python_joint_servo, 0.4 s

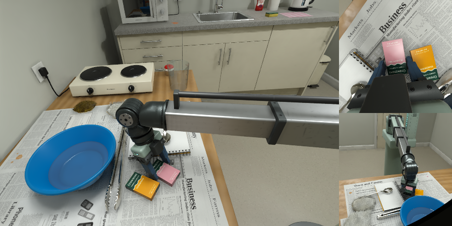R joints -78 89 169 231 8 -108 -156, 191 819 24, -19 -28 -94, -83 56 0, 60. Camera -138 768 521, 78 1 -63, -3 -100 -5
arm.servo_j([-1.367, 1.558, 0.169, 0.231, 0.133, -1.879, -2.731])
arm.gripper.move(0.060)

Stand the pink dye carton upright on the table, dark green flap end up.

arm.servo_j([-1.367, 1.555, 0.169, 0.230, 0.133, -1.875, -2.732])
arm.gripper.move(0.056)
